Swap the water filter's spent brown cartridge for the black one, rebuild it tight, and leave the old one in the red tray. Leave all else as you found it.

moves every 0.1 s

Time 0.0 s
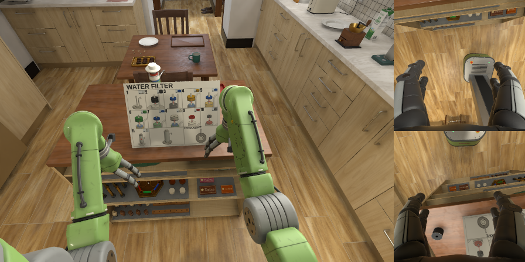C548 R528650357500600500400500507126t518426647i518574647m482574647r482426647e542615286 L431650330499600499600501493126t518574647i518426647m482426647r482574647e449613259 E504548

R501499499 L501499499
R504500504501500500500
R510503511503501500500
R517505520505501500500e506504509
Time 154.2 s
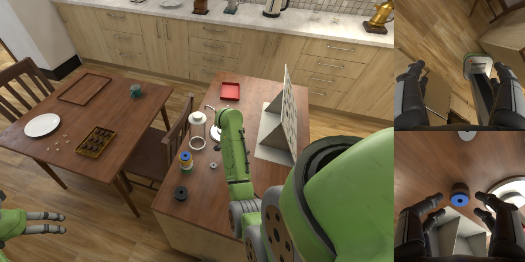C550 R544679373524596515448500585059t518462646i518538646m482538646r482462646e536641289 L388649278500600499588501547126t518574647i518426647m482426647r482574647e440612228 E472550

R512486508487503522500
R513488508489502519500
R511491506493502513500
R506495502496501507500
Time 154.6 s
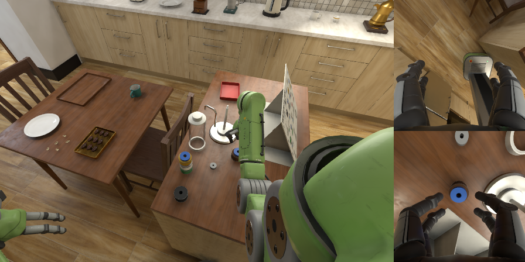C551 R548675376500600501450500587059t518462646i518538646m482538646r482462646e541634300 L388648278500600499588501547126t518574647i518426647m482426647r482574647e440612227 E472550

R502497499
hold
hold
hold
hold
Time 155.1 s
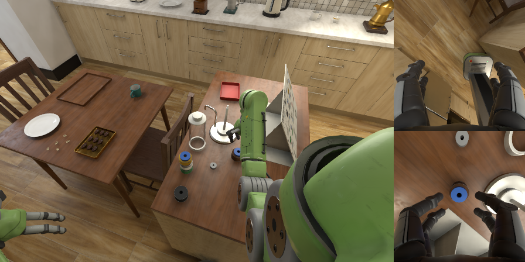C550 R548675376500600500450500587059t518462646i518538646m482538646r482462646e542633302 L388649278500600499588501547126t518574647i518426647m482426647r482574647e440612227 E472550

R500501499
R500501499
hold
hold
hold
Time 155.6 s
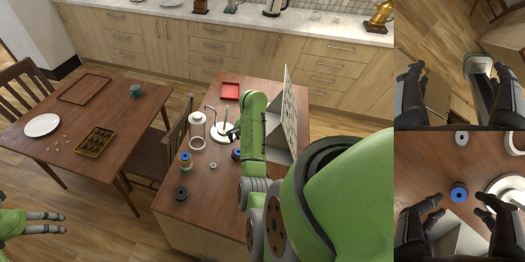C550 R548675376500600500450500587059t518462646i518538646m482538646r482462646e542634302 L388648278500600499588501547126t518574647i518426647m482426647r482574647e440612227 E472550

R500508499t500505500i500495500m500495500r500505500
R501517499
R500521499
R500518499t500503500i500495500m500496500r500505500
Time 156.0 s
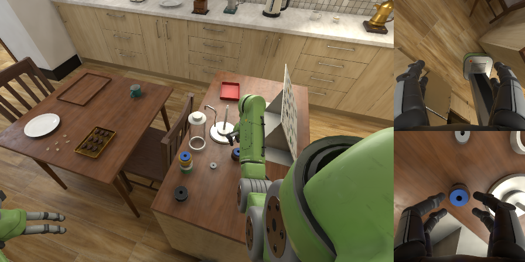C550 R548681376500600500450500587051t518467646i518534646m482534646r482466646e542636301 L388648278500600499588501547126t518574647i518426647m482426647r482574647e440612227 E472550

R500514499t500513498i500481496m500481496r500519496
R500510498t500501500i500497500m500497500r500503500
R500505498t500510498i500486497m500485497r500514497
Rt500495502i500508502m500508502r500492502
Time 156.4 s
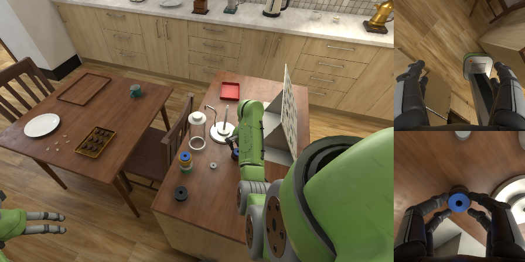C550 R548686376500600500450500587034t518473645i518524645m482524645r482476645e542637300 L388648278500600499588501547126t518574647i518426647m482426647r482574647e440612227 E472550

hold
Ri500511502r500490502
Ri500505501
Rt500504500i500497500m500497500r500503500
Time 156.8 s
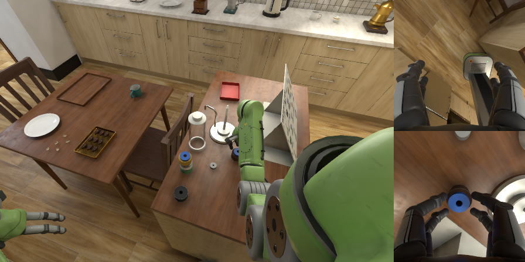C550 R548686376500600500450500587045t518470647i518531647m482530647r482469647e542637300 L388648278500600499588501547126t518574647i518426647m482426647r482574647e440612227 E472550

R500500499t500506500i500495500m500495500r500505500
R500501499t500506500i500495500r500505500
Rt500506500i500495500m500495500r500505500
Rt500506500i500495500m500495500r500505500
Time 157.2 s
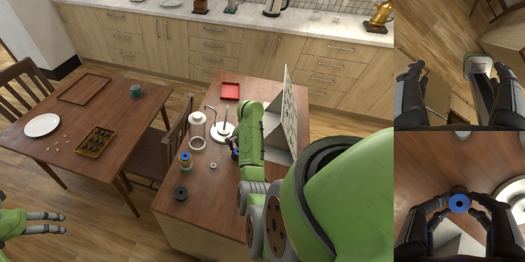C550 R548687376500600500450500587033t518477647i518526647m482525646r482474647e542637300 L388648278500600499588501547126t518574647i518426647m482426647r482574647e440612227 E472550

Rt500506500i500495500m500495500r500505500
Rt500501500i500499500m500499500r500505500
Rm500501500r500505500
Rt500500499r500505500
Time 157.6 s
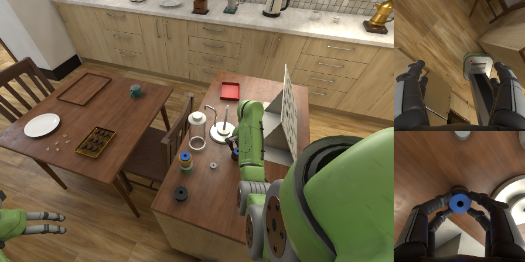C550 R548687376500600500450500587029t518479647i518524647m482524647r482480647e542637300 L388648278500600499588501547126t518574647i518426647m482426647r482574647e440612227 E472550

Rt500504499i500496499m500495499r500502499
Rt500507498i500491498m500491498r500506498
hold
Rr500507498
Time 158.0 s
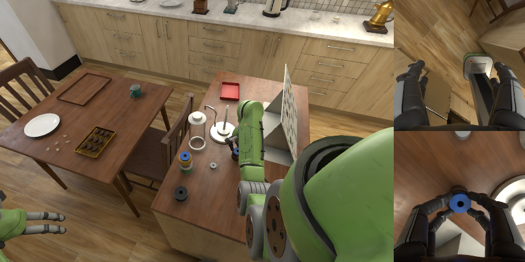C550 R548687376500600500450500587026t518481647i518523647m482523647r482481647e542637300 L388648278500600499588501547126t518574647i518426647m482426647r482574647e440612227 E472550

hold
hold
R500494498r500506498
R500488498
R500485498
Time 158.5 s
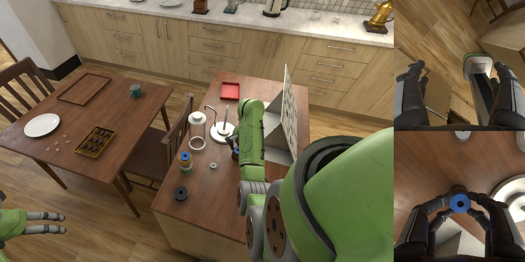C550 R548684376500600500450500587026t518481647i518523647m482523647r482481646e542637300 L388648278500600499588501547126t518574647i518426647m482426647r482574647e440612227 E472550

R500486498
R500491499
hold
hold
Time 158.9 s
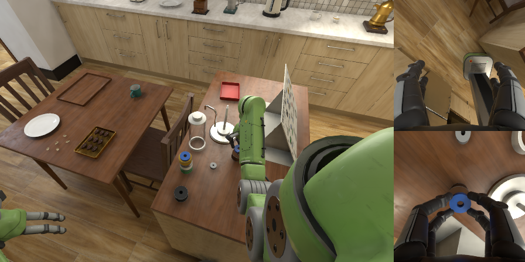C550 R548681375500600500450500587026t518481647i518523647m482523647r482481646e542636301 L388648278500600499588501547126t518574647i518426647m482426647r482574647e440612227 E472550

R496489498
R491480496
R481474490
R470474483
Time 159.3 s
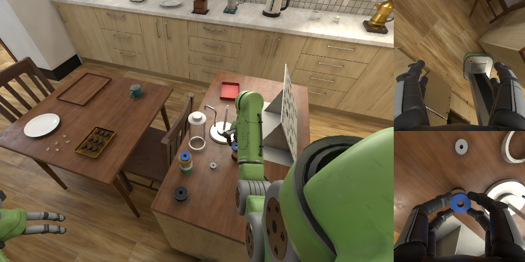C551 R543673373500600500450499587026t518481647i518523647m482523647r482481646e540634300 L388648278500600499588501547126t518574647i518426647m482426647r482574647e440612227 E472550

R463477476
R459482470
R458488466
R457494465
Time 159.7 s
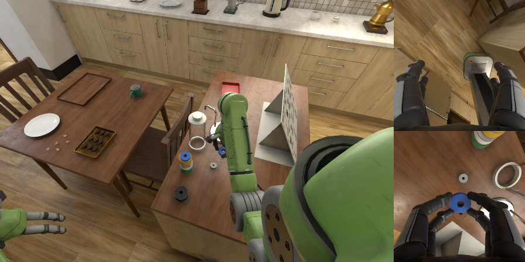C550 R526666361500600501450499587026t519481647i518523647m482523647r482481646e536632291 L388649278500600499588501547126t518574647i518426647m482426647r482574647e440612227 E472550

R458499464499501500500
R459503464
R459508464
R458512463
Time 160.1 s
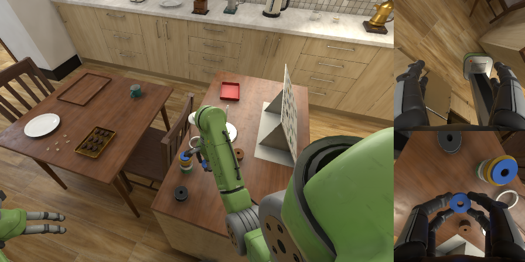C550 R508668346501600501451500587026t519481647i518523647m482523647r482481646e533633280 L388649278500600499588501547126t518574647i518426647m482426647r482574647e440612228 E472550

R457515464
R458518466
R460521470
R464522473
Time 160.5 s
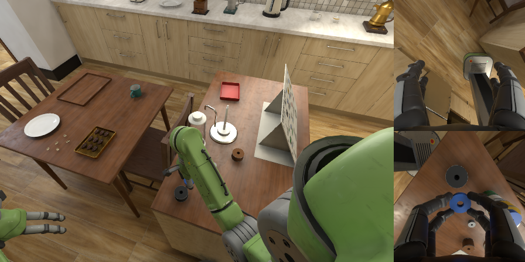C550 R491676333501600500451500587026t519481647i518523647m482523647r482481646e532640274 L388649278500600499588501547126t518574647i518426647m482426647r482574647e440612228 E472550

R472518480
R482512487
R492506493
R498502497
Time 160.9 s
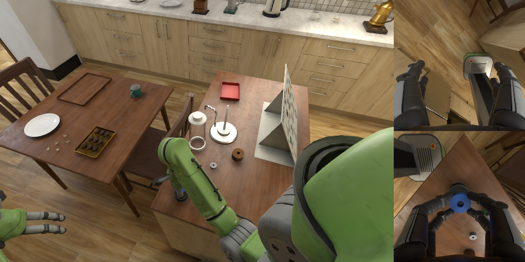C550 R485681328501600500451500587026t519481647i518523647m482523647r482481646e531643272 L388649278500600499588501547126t518574647i518426647m482426647r482574647e440612228 E472550

hold
hold
hold
hold
R500502497
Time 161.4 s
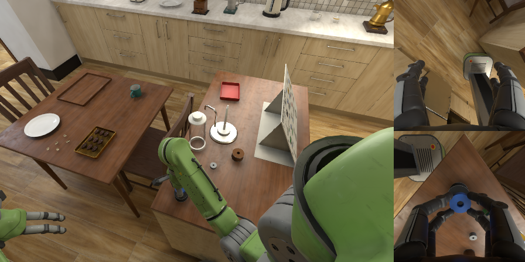C550 R484681328500600500451500587026t519481647i518523647m482523647r482481646e531643273 L388649278500600499588501547126t518574647i518426647m482426647r482574647e440612228 E472550

R500505495
R501508495
R501509498
R501509499
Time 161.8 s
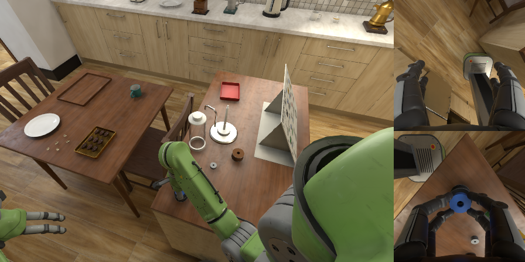C550 R484684327500600500451500587026t519481647i518523647m482523647r482481646e532645271 L388649278500600499588501547126t518574647i518426647m482426647r482574647e440612228 E472550

R501507500
R501503501
hold
hold
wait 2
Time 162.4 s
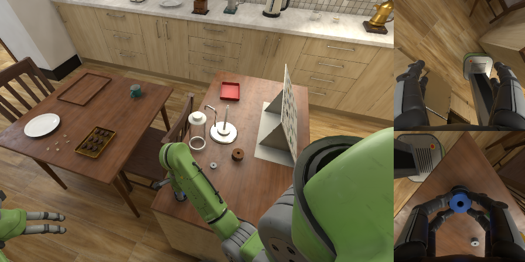C550 R484686327500600500451500587026t519481647i518523647m482523647r482481646e532645271 L388649278500600499588501547126t518574647i518426647m482426647r482574647e440612228 E472550

R501502499
R502504499
hold
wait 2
Rt500503499i500497499m500496499r500502499
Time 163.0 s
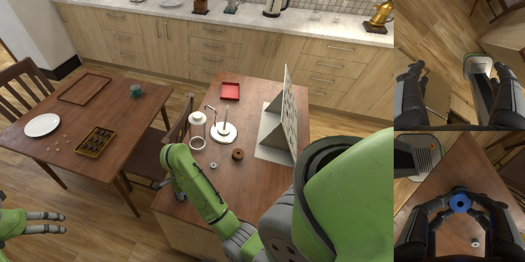C550 R485687327500600500451500587026t519481647i518523647m482523647r482481646e533645271 L388649278500600499588501547126t518574647i518426647m482426647r482574647e440612228 E472550

Rt500499500i500499500m500499500r500501500
Ri500501500m500501500r500499500
Rt500498500i500502500m500502500r500499500
Rt500498500i500503500m500503500r500498500
Rt500497500i500504500m500504500r500497500
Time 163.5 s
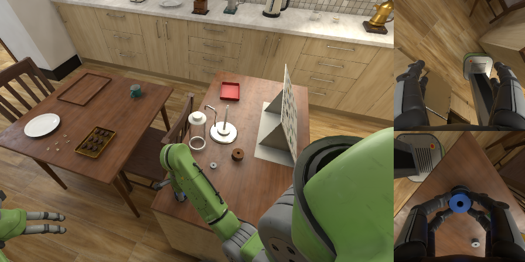C550 R485687327500600500451500587030t519478647i518524647m482524647r482479647e533645271 L388649278500600499588501547126t518574647i518426647m482426647r482574647e440612228 E472550

Rt500491500i500510500m500510500r500490500
Ri500512500m500512500r500488500
Ri500511500r500492500
Ri500502500m500501500r500497500
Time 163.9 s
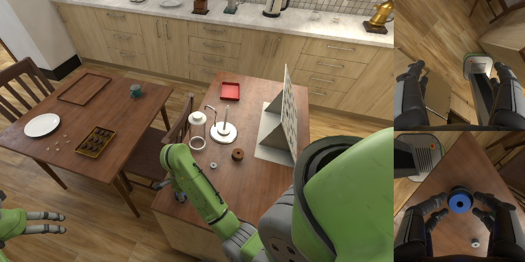C550 R485687327500600500451500587050t519469647i518536646m482535647r482468647e533645271 L388649278500600499588501547126t518574647i518426647m482426647r482574647e440612228 E472550

Ri500497500m500497500
Ri500495500m500496500r500501500
hold
hold
hold
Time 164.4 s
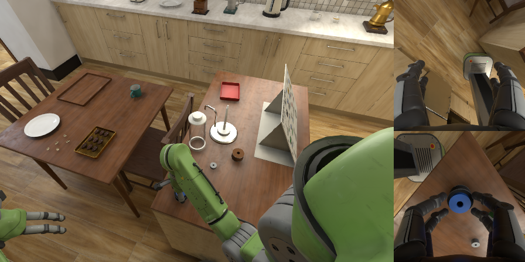C550 R485687327500600500451500587046t519469647i518531647m482532647r482469647e533645271 L388649278500600499588501547126t518574647i518426647m482426647r482574647e440612228 E472550

R500491499t500495500i500505500m500505500r500495500
R501483499t500492500i500508500m500508500r500492500
R501478499501501499500m500507500
R500478499502500497500
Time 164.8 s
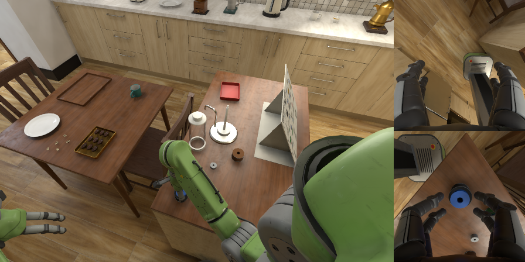C550 R485681327500600501451500587059t519462647i518537647m482538647r482463647e532644271 L388649278500600499588501547126t518574647i518426647m482426647r482574647e440612228 E472550

R497483497504500492500
R494488495507500487500
R489495493510500482500
R486501492511499479500
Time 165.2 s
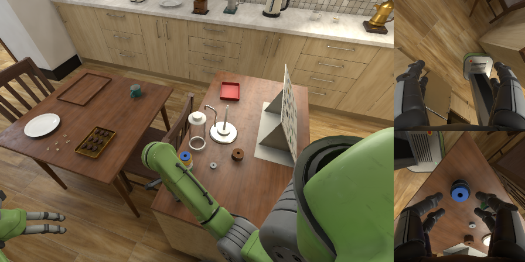C550 R483676326518598510451500587061t519461647i518539647m482539647r482461647e528638273 L388649278500600499588501547126t518574647i518426647m482426647r482574647e440612228 E472550

R486505492511499480500
R488506493510500483500
R490506494507500489500
R493506495504500493500
